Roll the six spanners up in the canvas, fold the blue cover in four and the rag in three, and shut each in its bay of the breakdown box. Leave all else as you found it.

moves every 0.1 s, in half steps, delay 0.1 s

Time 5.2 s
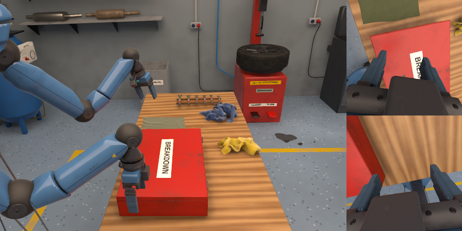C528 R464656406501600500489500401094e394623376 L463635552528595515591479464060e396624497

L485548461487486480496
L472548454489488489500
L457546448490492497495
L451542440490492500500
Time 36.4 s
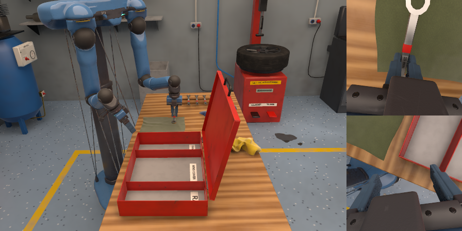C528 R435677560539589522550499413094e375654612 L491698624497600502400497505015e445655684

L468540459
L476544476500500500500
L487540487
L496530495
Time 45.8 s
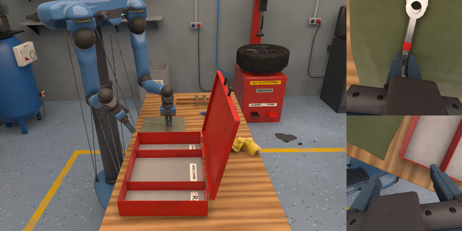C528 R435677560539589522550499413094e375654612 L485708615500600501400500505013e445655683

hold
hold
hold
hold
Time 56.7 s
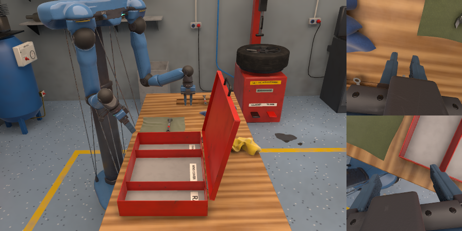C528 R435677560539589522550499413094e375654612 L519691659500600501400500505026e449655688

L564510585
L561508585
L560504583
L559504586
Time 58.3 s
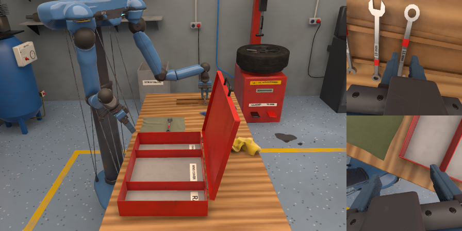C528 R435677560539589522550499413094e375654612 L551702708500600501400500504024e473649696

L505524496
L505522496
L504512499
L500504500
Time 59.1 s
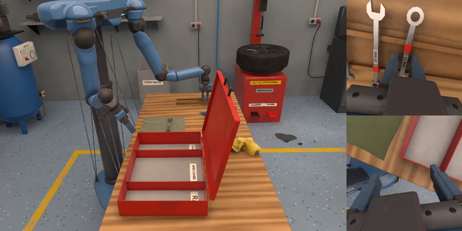C528 R435677560539589522550499413094e375654612 L552707708500600501400500504023e473649696

L500500500500500500495
hold
L498498501500500500496
hold
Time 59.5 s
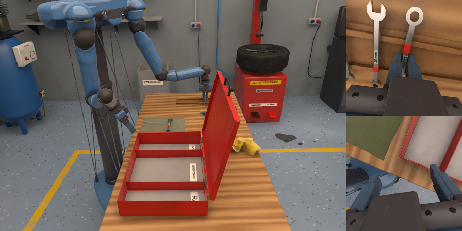C528 R435677560539589522550499413094e375654612 L552707708500600501400500504011e473649696

L500500500500498500497
hold
L500498500500500500497
hold
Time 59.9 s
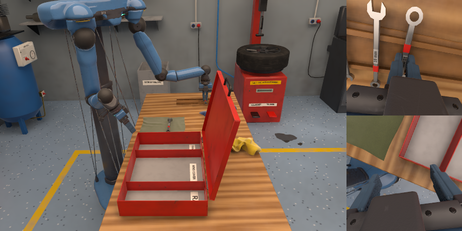C528 R435677560539589522550499413094e375654612 L552707708500600501400500503011e473649696

L500500500
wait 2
L498480497
L494460492
L483454478
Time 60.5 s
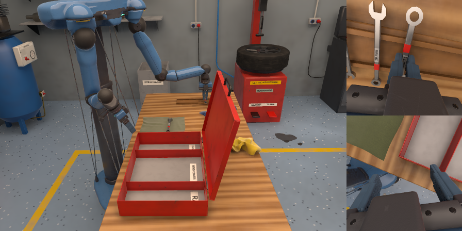C528 R435677560539589522550499413094e375654612 L552704707500600501400500503011e473649696

L471456459
L458466436
L450476422500502500500
L445486419
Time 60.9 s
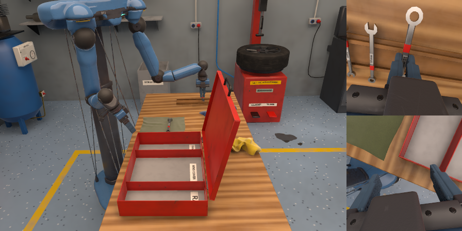C528 R435677560539589522550499413094e375654612 L543695694500600502400500504011e465652692

L443492420
L445496423
L445496423
L444496422
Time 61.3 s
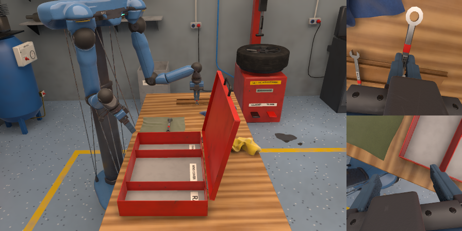C528 R435677560539589522550499413094e375654612 L531693676500600502400500504011e455654689

L444498422
L443500420
L442502419
L441500421
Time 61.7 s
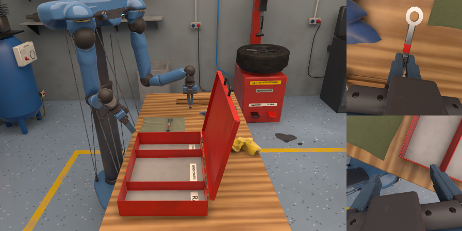C528 R435677560539589522550499413094e375654612 L518693659500600502400500504011e447655688

L443498423
L438502424498502501500
L437506425
L438508427
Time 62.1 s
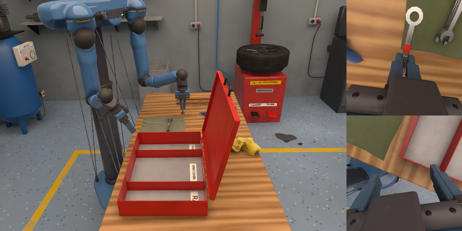C528 R435677560539589522550499413094e375654612 L507693644500600502400500505011e445655688

L438508430
L433512430
L430514430
L431518434
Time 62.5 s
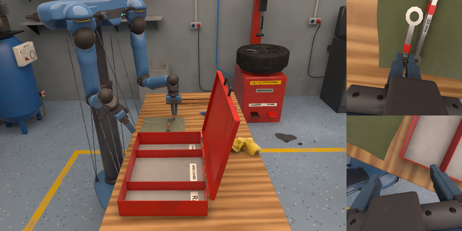C528 R435677560539589522550499413094e375654612 L492696628500600502400500505011e443655688

L436524444
L450532455
L464536467
L478534482
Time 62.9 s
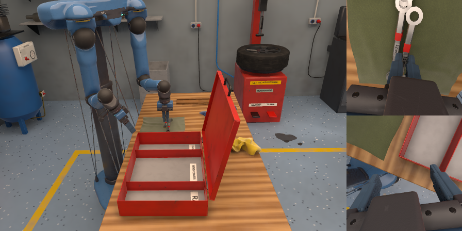C528 R435677560539589522550499413094e375654612 L480702617500600502400500505011e443655686

L489528493
L496516498
hold
hold
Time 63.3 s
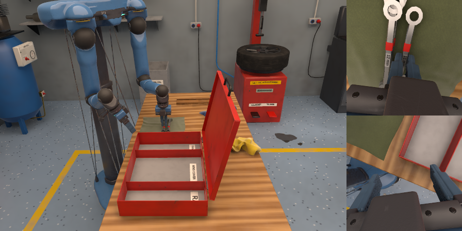C528 R435677560539589522550499413094e375654612 L477707615500600502400500505011e443655686

L503506498
L505514496
L503514498
L500510497
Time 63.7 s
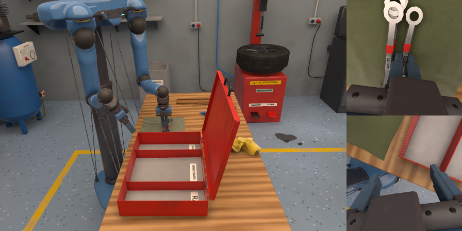C528 R435677560539589522550499413094e375654612 L478709615500600501400500505011e443655686

hold
L498500501500500500505
hold
L500500500
hold
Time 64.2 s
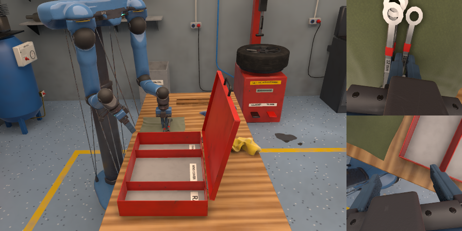C528 R435677560539589522550499413094e375654612 L478710614500600501400500505011e443655686

hold
hold
L501482502
L506464505
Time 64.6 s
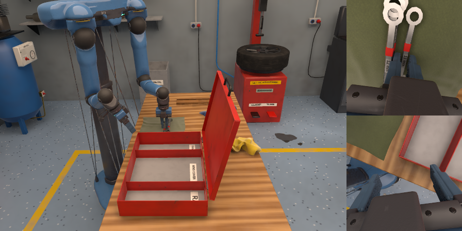C528 R435677560539589522550499413094e375654612 L478709614500600502400500505016e443655685

L521454514
L536452527
L552458541
L565468551
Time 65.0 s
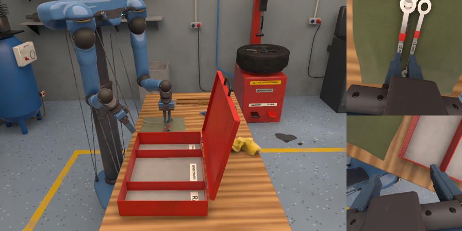C528 R435677560539589522550499413094e375654612 L484699619500600501400500505016e444655686

L568478558
L568486561
L568492564
L567494567502500499505
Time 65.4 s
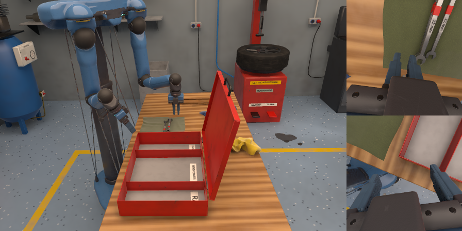C528 R435677560539589522550499413094e375654612 L499695632499600501400499505016e445655687

L567496567
L569494566502500499504
L569494566
L567494567
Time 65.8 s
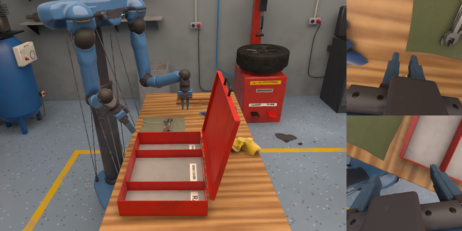C528 R435677560539589522550499413094e375654612 L514693647499600501400499505021e448655687

L564494569
L561494569
L564498569502498499500
L567500570502498499504
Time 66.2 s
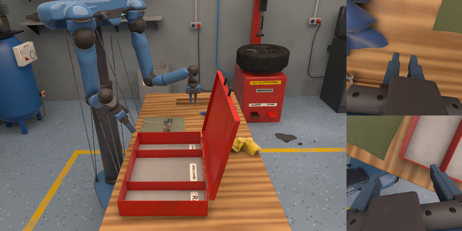C528 R435677560539589522550499413094e375654612 L528692662500600501400499505020e454654686

L565502571
L564504572
L563506575
L563506575
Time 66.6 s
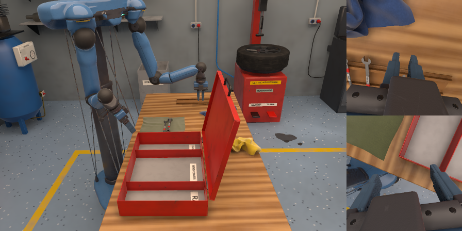C528 R435677560539589522550499413094e375654612 L544693681499600501400499504024e467651688

L563504575
L561506572
L557512570
L550516565
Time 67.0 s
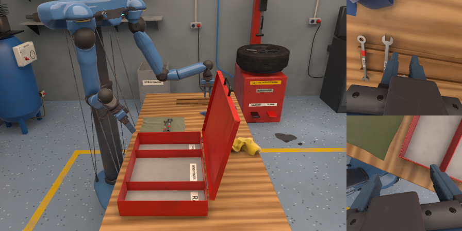C528 R435677560539589522550499413094e375654612 L557695697499600501400499504024e479647693

L541522552
L529526538
L517528522
L509524511
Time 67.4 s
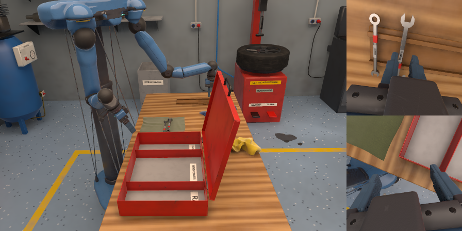C528 R435677560539589522550499413094e375654612 L564700706499600501400499504024e484644696

L502514503500498500500
hold
hold
hold
L498512501
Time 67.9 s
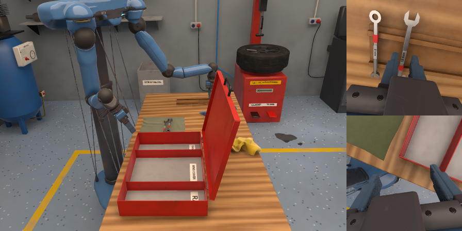C528 R435677560539589522550499413094e375654612 L565702707499600501400499503024e486643697

L498524501
L498522501
L501510502
hold
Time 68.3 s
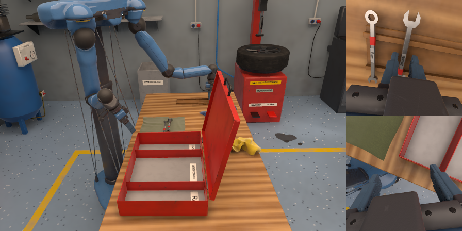C528 R435677560539589522550499413094e375654612 L564706707499600501400499503024e486643697

hold
L502500499499500498495
hold
hold
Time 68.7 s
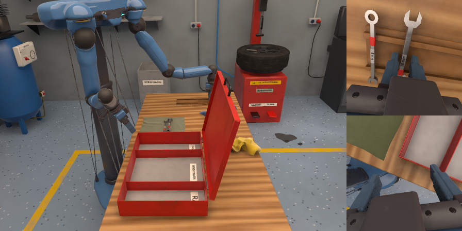C528 R435677560539589522550499413094e375654612 L565707707500600501400500503024e486643697

hold
hold
L498498501500500500495
hold
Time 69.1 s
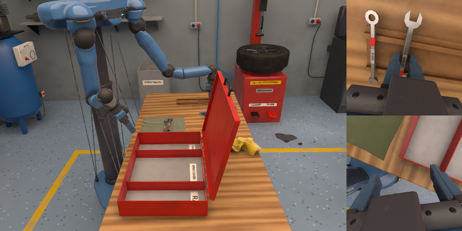C528 R435677560539589522550499413094e375654612 L565707707500600501400500503014e486643697

L500500500500500500496
hold
L499500498500500500497
hold
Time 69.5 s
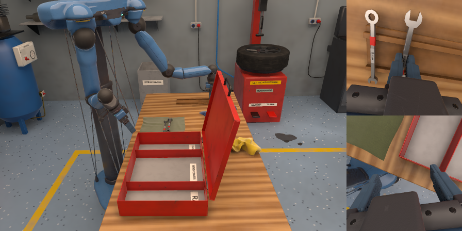C528 R435677560539589522550499413094e375654612 L565707707500600501400500503010e485643697

L500500500
hold
hold
L499482498
L494464492
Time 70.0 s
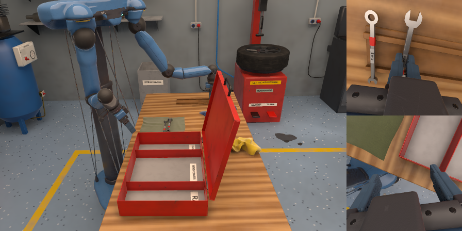C528 R435677560539589522550499413094e375654612 L564706707500600501400500503010e485643697

L483456475
L471456457
L456462438
L445474423
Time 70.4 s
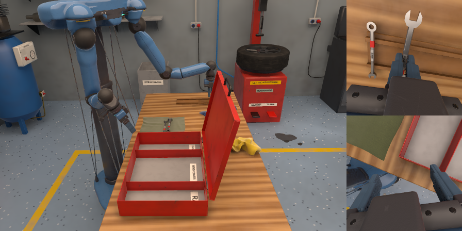C528 R435677560539589522550499413094e375654612 L560697700500600501400500503010e482645695

L439484421501502502500
L435490424
L435494424
L436496421
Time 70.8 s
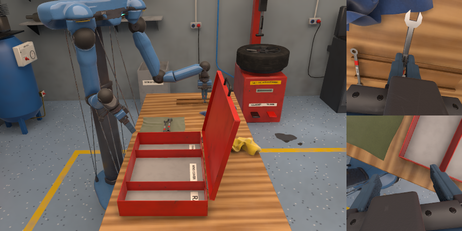C528 R435677560539589522550499413094e375654612 L545693680500600502400500504010e467651688

L434498422
L434500422
L429500421
L424500425
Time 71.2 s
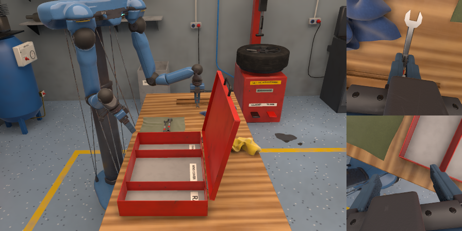C528 R435677560539589522550499413094e375654612 L532693664500600502400500504010e459653686

L423504428
L425508427
L425506427
L425504427498502501500
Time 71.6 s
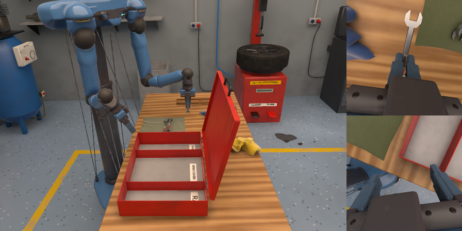C528 R435677560539589522550499413094e375654612 L515693648500600502400500504010e449655686

L425506429
L425506429
L426508428
L428512427
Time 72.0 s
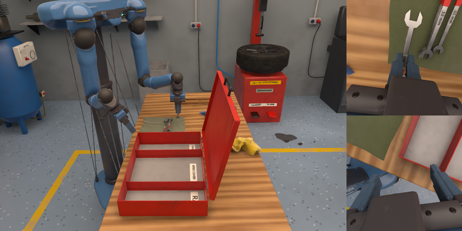C528 R435677560539589522550499413094e375654612 L496695630500600502400500505010e444655687

L428516434
L432520442
L443526456
L455532469
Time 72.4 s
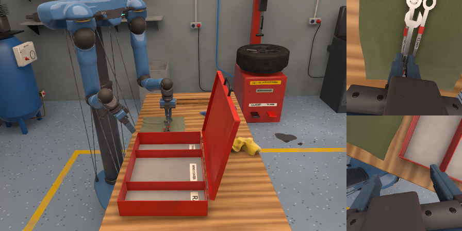C528 R435677560539589522550499413094e375654612 L482699617500600502400500505010e444655685

L472532481
L487526493
L493514498
hold
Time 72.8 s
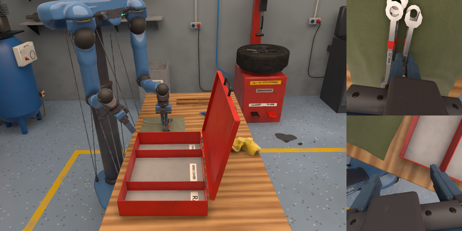C528 R435677560539589522550499413094e375654612 L478705615500600502400500505010e443655685

L500500500
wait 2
L502510499
L502518499
L503516500
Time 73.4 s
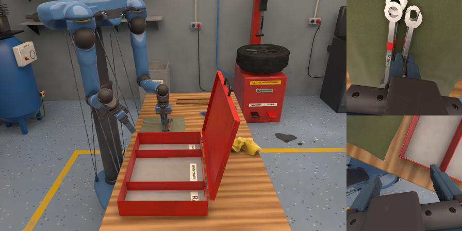C528 R435677560539589522550499413094e375654612 L478706615500600502400499505010e443655685

L503510500
L502504499
L502500499499500498505
L500500500
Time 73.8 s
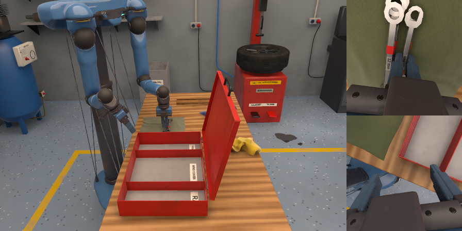C528 R435677560539589522550499413094e375654612 L478708614500600501400500505010e443655685

hold
hold
hold
hold
